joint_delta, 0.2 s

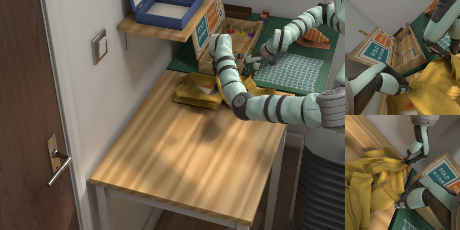R joints 69 63 -62 127 71 -96 107, 490 -161 68, 0 -1 -100, 100 5 0, 0, tips 12 33 106, 15 44 106, 4 44 106. L joints 78 11 -38 65 78 -85 20, 601 -96 95, 0 0 -100, -54 84 0, 0, tips 13 -33 106, 18 -44 106, 2 -39 106. Torso joints 189. Base. Camera -100 1563 1268, 38 -69 -61, -88 -47 -1

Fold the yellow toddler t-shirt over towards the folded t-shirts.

R510507512488515524452501t504525490i501484493m499493496 L500511501515498488528500t503475489i499517492m502508496 B500500500
